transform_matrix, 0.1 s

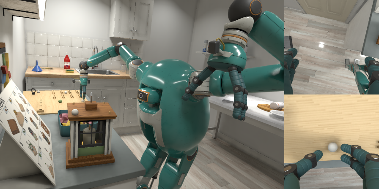R 220 -675 55, 0 0 -100, -19 -98 0, 35, tips 0 -26 145, 12 26 147, -12 25 146. L 325 453 338, 30 0 -95, 0 -100 0, 126, tips 0 75 145, 12 -74 147, -12 -74 147. Base. Camera 738 708 451, -60 -77 -23, -80 59 10
right matrix: 0.981 -0.193 0.001 0.220 -0.193 -0.981 0.001 -0.675 0.001 -0.001 -1.000 0.055; gripper: 0.035; thumb: 0.000 -0.026 0.145; index: 0.012 0.026 0.147; middle: -0.012 0.025 0.146
left matrix: 0.955 -0.001 0.298 0.325 0.000 -1.000 -0.003 0.453 0.298 0.003 -0.955 0.338; gripper: 0.126; thumb: 0.000 0.075 0.145; index: 0.012 -0.074 0.147; middle: -0.012 -0.074 0.147
base: 0.000 0.000 0.000

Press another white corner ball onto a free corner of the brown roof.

right matrix: 0.981 -0.194 0.001 0.220 -0.194 -0.981 0.001 -0.675 0.001 -0.001 -1.000 0.052; index: 0.012 0.025 0.147
